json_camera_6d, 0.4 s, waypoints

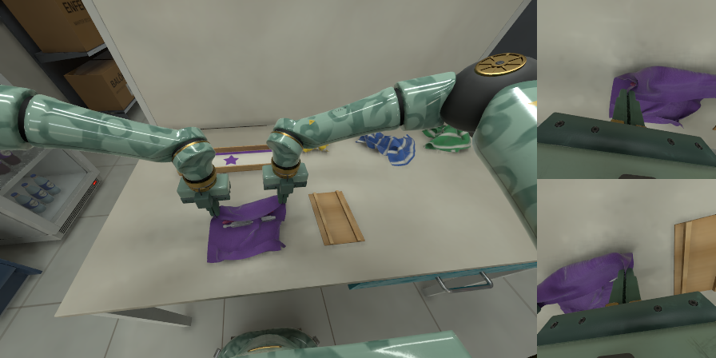R 41 58 540, 0 68 73, 99 -8 7, 2. L -149 88 502, 1 69 73, 100 -7 6, 2. Base. Head -6 49. Camera 1310, 0 -66 -75
{"right": {"position": [0.041, 0.058, 0.540], "rotation": [-0.105, -0.728, 0.678, 0.995, -0.076, 0.072], "gripper": 0.002}, "left": {"position": [-0.149, 0.088, 0.502], "rotation": [-0.094, -0.724, 0.683, 0.996, -0.074, 0.059], "gripper": 0.002}, "base": [0.000, 0.000, 0.000], "head": [-0.097, 0.850]}

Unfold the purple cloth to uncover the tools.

{"right": {"position": [0.039, 0.041, 0.549], "rotation": [-0.104, -0.705, 0.702, 0.995, -0.080, 0.068], "gripper": 0.005}, "left": {"position": [-0.150, 0.066, 0.513], "rotation": [-0.094, -0.701, 0.707, 0.996, -0.072, 0.060], "gripper": 0.005}, "base": [0.000, 0.000, 0.000], "head": [-0.082, 0.849]}
